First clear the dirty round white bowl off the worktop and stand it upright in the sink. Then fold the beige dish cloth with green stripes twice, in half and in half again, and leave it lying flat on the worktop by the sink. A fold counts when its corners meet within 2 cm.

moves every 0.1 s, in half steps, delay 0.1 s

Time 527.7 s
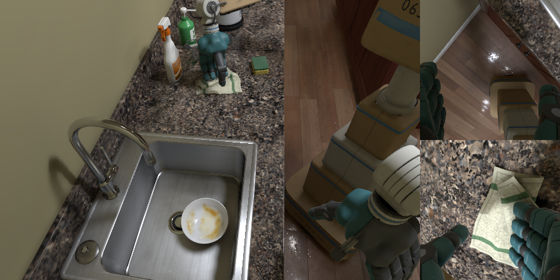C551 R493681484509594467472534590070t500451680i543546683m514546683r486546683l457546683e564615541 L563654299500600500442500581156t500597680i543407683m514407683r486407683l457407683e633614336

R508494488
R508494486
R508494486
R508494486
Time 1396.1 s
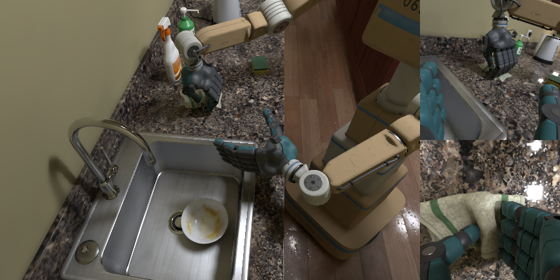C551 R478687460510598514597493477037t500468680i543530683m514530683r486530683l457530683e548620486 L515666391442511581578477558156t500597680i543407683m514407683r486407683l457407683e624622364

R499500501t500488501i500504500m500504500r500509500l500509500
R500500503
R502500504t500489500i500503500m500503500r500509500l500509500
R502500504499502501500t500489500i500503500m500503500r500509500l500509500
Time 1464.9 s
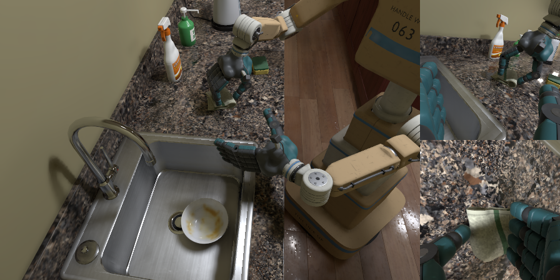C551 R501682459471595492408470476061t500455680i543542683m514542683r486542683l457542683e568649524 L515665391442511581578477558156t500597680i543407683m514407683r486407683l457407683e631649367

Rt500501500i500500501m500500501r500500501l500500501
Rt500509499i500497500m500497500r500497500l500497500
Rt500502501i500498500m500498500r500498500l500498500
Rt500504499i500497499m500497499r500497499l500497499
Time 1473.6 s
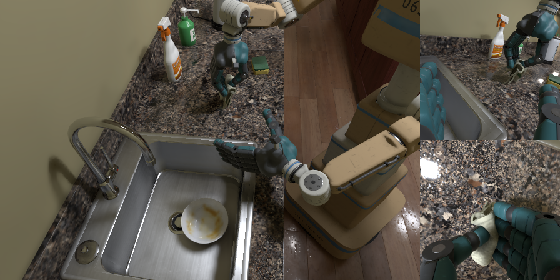C551 R502668458490599496401490495004t500486677i543516683m514516683r486516683l457516683e563631516 L515666391442511581578477558156t500597680i543407683m514407683r486407683l457407683e625624364

R502472491496512496500 L509492502
R504476493496512496500
R504482496497508497500
R504486496500506497500
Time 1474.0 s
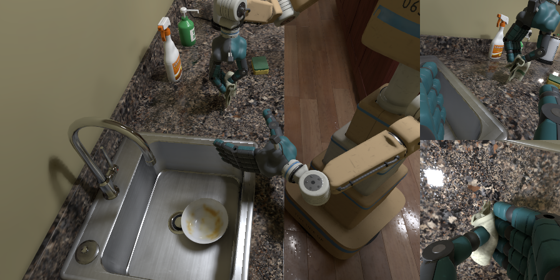C551 R502663456492600494400493503004t500486677i543516683m514516683r486516683l457516683e560629515 L515666391442511581578477558156t500597680i543407683m514407683r486407683l457407683e624624364

R500492497500504497500
R497498497
R492504500499502499500
R489506500500502497500
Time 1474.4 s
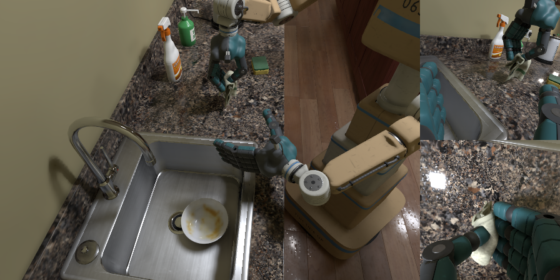C551 R501662455494600494400494506004t500486677i543516683m514516683r486516683l457516683e559628514 L515666391442511581578477558156t500597680i543407683m514407683r486407683l457407683e624624364

R485506502500502497500
R485508502500504497500
R483506504503504497500
R482506502501502496500
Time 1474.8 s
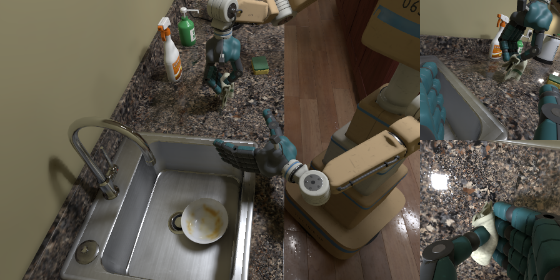C551 R497665456497600494400498509004t500486677i543516683m514516683r486516683l457516683e557627512 L515666391442511581578477558156t500597680i543407683m514407683r486407683l457407683e624624364

R480506501498502496500
R480508501498502496500
R480508501498500496500
R480508501497500494500
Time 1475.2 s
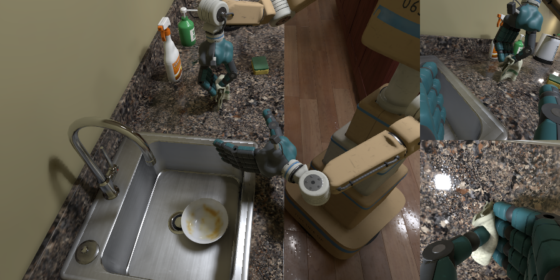C551 R493667456501600494400501509004t500486677i543516683m514516683r486516683l457516683e555626510 L515666391442511581578477559156t500597680i543407683m514407683r486407683l457407683e624624364

R482504502497500494500
R482502502498500496500
R479502502498502496500
R479504502
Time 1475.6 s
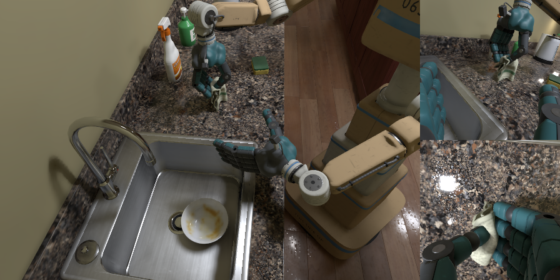C551 R488670456506600492401506509004t500486677i543516683m514516683r486516683l457516683e552623507 L515666391442511581578477559156t500597680i543407683m514407683r486407683l457407683e625624364

R485506502500500497500
R489506500
R492502500
R494498500500500500500
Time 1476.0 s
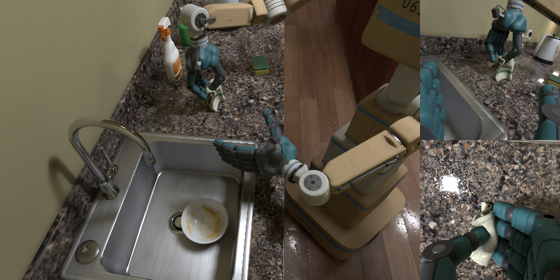C551 R483672457509599491401509509004t500486677i543516683m514516683r486516683l457516683e549621503 L514666391442511581578477558156t500597680i543407683m514407683r486407683l457407683e625624364

hold
hold
hold
R501498501501500501500
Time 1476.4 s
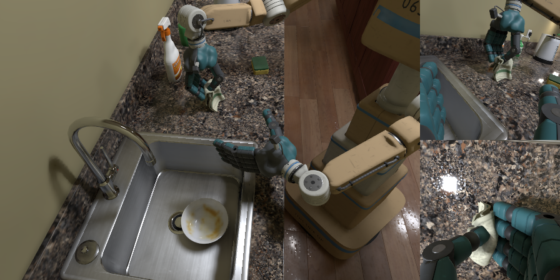C551 R482672457509599491401510509004t500486677i543516683m514516683r486516683l457516683e549620503 L515666391442511581578477558156t500597680i543407683m514407683r486407683l457407683e625624364

R497500500503500503500
R493500499504502504500
R490500499504502504500
R490502499503500506500
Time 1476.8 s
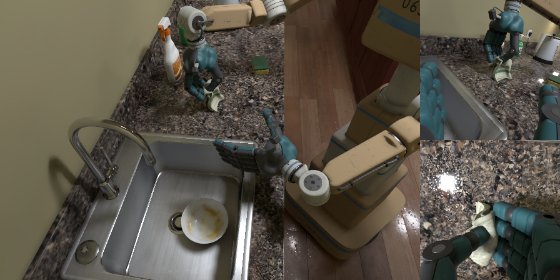C551 R480673457507600494401508510004t500486677i543516683m514516683r486516683l457516683e548620501 L515666391442511581578477558156t500597680i543407683m514407683r486407683l457407683e625624364

R492502500505500507500
R496502502506500508500
R500500500505500513500
R504502501505500518500
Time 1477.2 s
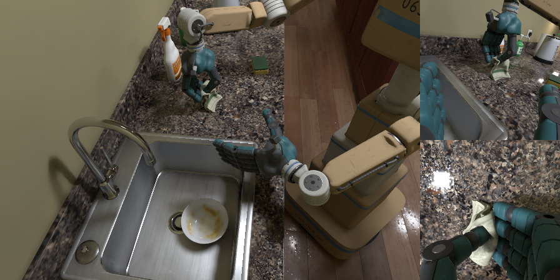C551 R478674457503600497400503509003t500486677i543516683m514516683r486516683l457516683e549621499 L514666391442511581578477558156t500597680i543407683m514407683r486407683l457407683e625624364

R507502501504500520500
R507504501504500520500
R506504500504502520500
R507504501503502514500t500513495
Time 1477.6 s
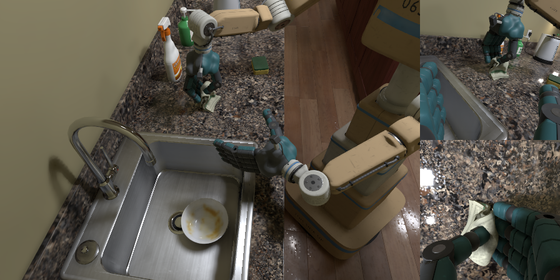C551 R478675457489599500401489509003t500487677i543516683m514516683r486516683l457516683e554627503 L515666391442511581578477558156t500597680i543407683m514407683r486407683l457407683e625624364

R508502500502502510500
R514504499502502507500
R521506498
R524504498500500503500
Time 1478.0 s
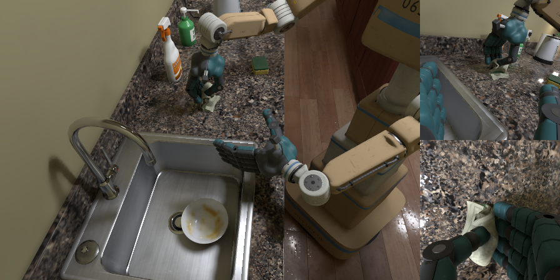C551 R480677457481598502402481510003t500487677i543516683m514516683r486516683l457516683e558631504 L515666391442511581578477558156t500597680i543407683m514407683r486407683l457407683e624624364

R524502498499502504500
R523504499
R520506499
R518506498500502497500
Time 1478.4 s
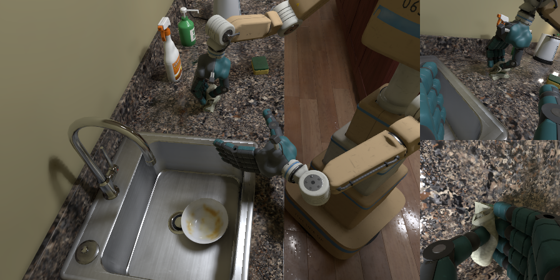C551 R484679457478598502403478511003t500487677i543516683m514516683r486516683l457516683e563634506 L515666391442511581578477558156t500597680i543407683m514407683r486407683l457407683e624624364

R517508496500502492500
R515508498500502492500
R511504500498502493500
R510502501500502494500
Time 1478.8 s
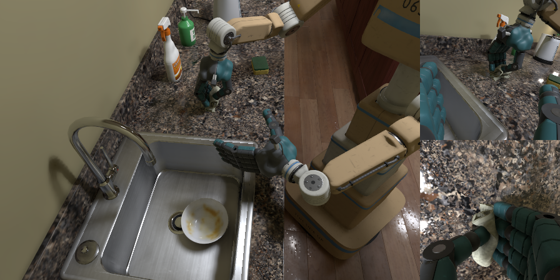C551 R487681456483598502402483512003t500487677i543516683m514516683r486516683l457516683e563635505 L515666391442511581578477558156t500597680i543407683m514407683r486407683l457407683e624624364

R507500501
R506498500499500499500
R504496498
R503496500500500500500
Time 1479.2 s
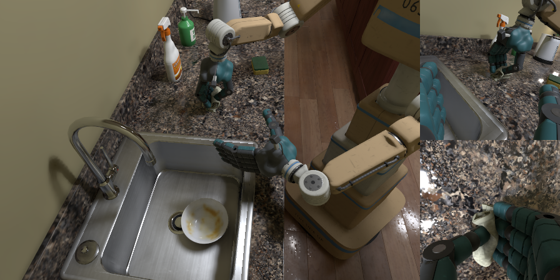C551 R488682456486599501402486513003t500487677i543516683m514516683r486516683l457516683e563635505 L515666391442511581578477558156t500597680i543407683m514407683r486407683l457407683e624624364

hold
hold
R500494500
R499492501501500499500
R493490502500500497500
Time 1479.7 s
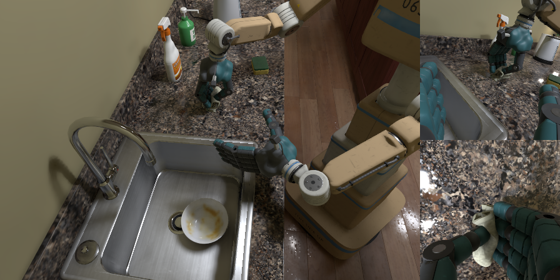C551 R488682456486599501402486512003t500487677i543516683m514516683r486516683l457516683e562634505 L515666391442511581578477558156t500597680i543407683m514407683r486407683l457407683e624624364

R489490503498502496500
R486490503498502496500
R486490503500500494500
R487490502
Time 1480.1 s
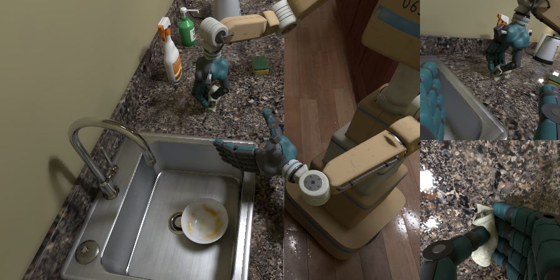C551 R485681457490599501401490513003t500487677i543516683m514516683r486516683l457516683e559632504 L515666391442511581578477558156t500597680i543407683m514407683r486407683l457407683e624624364

R487492502500500494500
R486494503500500494500
R483494504498500496500
R483496504498500493500
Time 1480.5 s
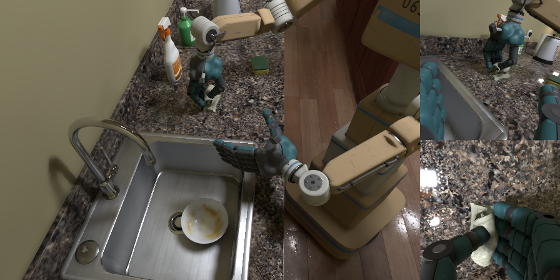C551 R481681458494600500401494513003t500487677i543516683m514516683r486516683l457516683e555628502 L515666391442511581578477558156t500597680i543407683m514407683r486407683l457407683e625624364

R483494504498502493500
R485496502500502494500
R487498502498500496500
R487496502498500496500
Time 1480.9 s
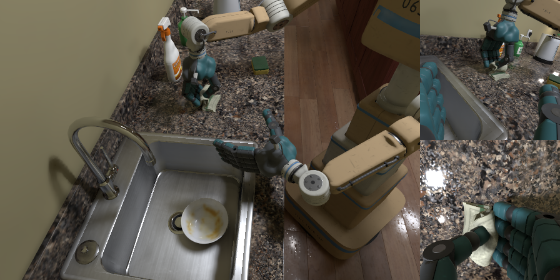C551 R477681458500600499401500513003t500487677i543516683m514516683r486516683l457516683e551624499 L514666391442511581578477559156t500597680i543407683m514407683r486407683l457407683e625624364

R490496505498500496500
R492500503t500514494
R496506502
R499504501
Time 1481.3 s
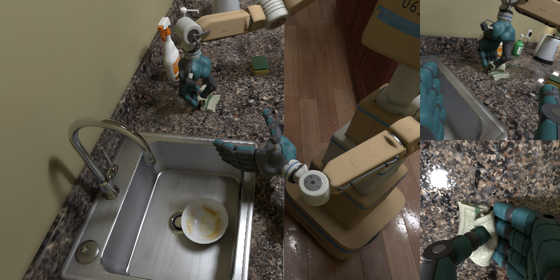C551 R474682459503600498401503513003t500487677i543516683m514516683r486516683l457516683e548621496 L514666391442511581578477558156t500597680i543407683m514407683r486407683l457407683e625624364

R500502503
R501498501
hold
hold
hold
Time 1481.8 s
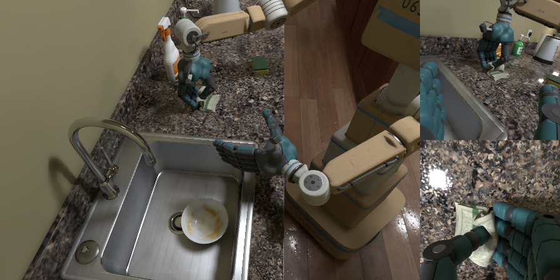C551 R473683459502600498401503513003t500487677i543516683m514516683r486516683l457516683e548621496 L515666391442511581578477558156t500597680i543407683m514407683r486407683l457407683e625624364

R503496500503504503500t500512495
R503496500503508506500t500503499i500498499m500498499r500498499l500498499
R504498498502506507500t500493502i500504500m500504500r500504500l500504500
R506504500502502507500t500491503i500504501m500504501r500504501l500504501
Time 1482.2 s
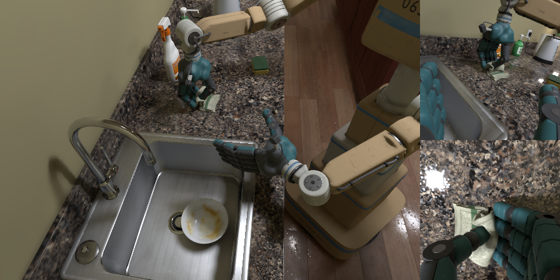C551 R473683459500600499401500516005t500486678i543516683m514516683r486516683l457516683e548621496 L515666391442511581578477558156t500597680i543407683m514407683r486407683l457407683e625624364

R504510501t500484503i500508501m500509501r500509501l500508501
R503512500t500488502i500503500m500505500r500505500l500503500
R504510498t500484501i500507500m500508500r500508500l500507500
R504508498t500490501i500501500m500502500r500502500l500501500
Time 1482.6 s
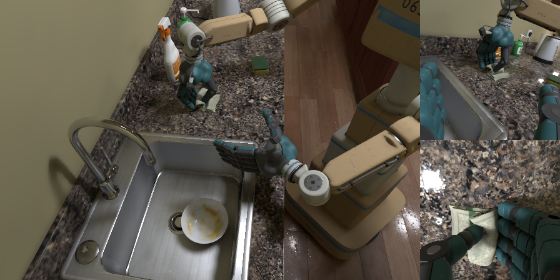C551 R473686459498600500401498516026t500472680i543524683m514524683r486524683l457524683e550623496 L515666391442511581578477558156t500597680i543407683m514407683r486407683l457407683e625624364

R507506501500500497500t500487500i500506500m500506500r500506500l500506500
R507502501i500503500m500503500r500503500l500503500
R507502501t500489500i500506500m500507500r500507500l500507500
R507504501t500491500m500506500r500506500l500507500
